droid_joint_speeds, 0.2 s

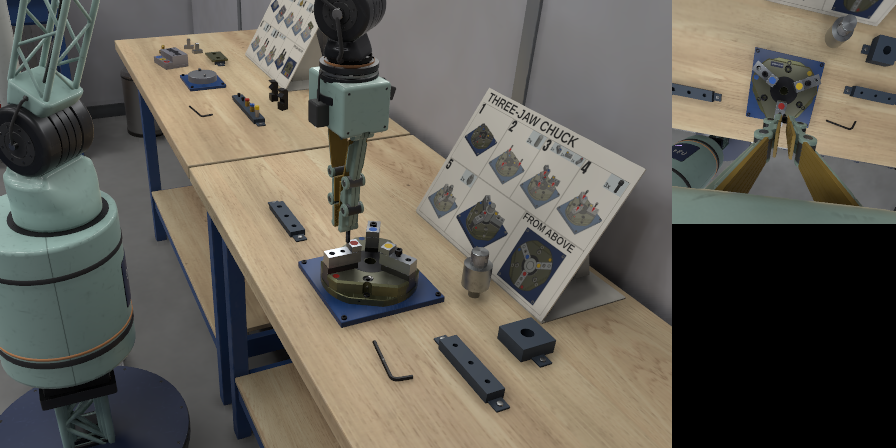R joints 45 19 115 0 45 131, 473 -444 161, 1 -2 -100, 8 -100 2, 10. Torso joints 28. Base. Camera 53 -1352 717, 35 79 -50, 92 -39 3

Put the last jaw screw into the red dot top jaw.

[0.00, 0.02, 0.13, 0.03, -0.18, 0.18, 1.00, 0.000, 0.000, 0.000, 0.00]
